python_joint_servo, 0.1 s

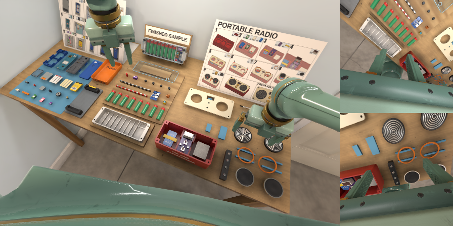R joints 58 52 -76 117 97 -103 111, 376 -223 139, 1 1 -100, -26 -97 -1, 110. L joints 109 44 -109 100 129 -96 102, 476 228 299, 0 0 -100, 33 -94 0, 43. Torso joints 415. Base. Camera 109 12 637, 52 9 -85, 17 -99 0
right.servo_j([1.021, 0.911, -1.334, 2.049, 1.688, -1.804, 1.929])
right.gripper.move(0.110)
left.servo_j([1.910, 0.767, -1.904, 1.742, 2.247, -1.679, 1.778])
left.gripper.move(0.043)
torso.move(0.415)
base.move(0.000, 0.000, 0.000)

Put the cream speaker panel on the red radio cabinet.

right.servo_j([1.023, 0.887, -1.337, 2.027, 1.676, -1.806, 1.931])
left.servo_j([1.909, 0.767, -1.904, 1.741, 2.247, -1.679, 1.777])
